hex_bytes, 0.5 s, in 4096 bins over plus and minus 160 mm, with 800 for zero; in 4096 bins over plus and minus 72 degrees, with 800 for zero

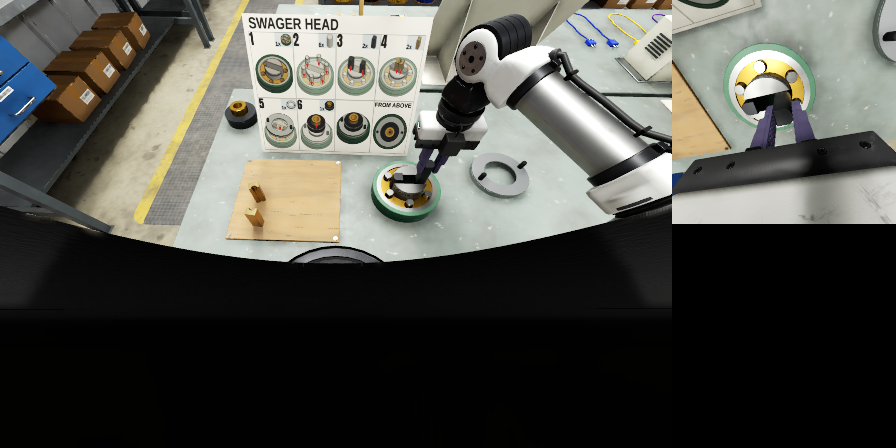R 204 384 339, 0 100 0, 100 0 -3, 22. Base. Head 0 63. Camera 486, 0 89 45, 100 0 0

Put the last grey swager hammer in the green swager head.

80780D84A800800800DDD800800800800800
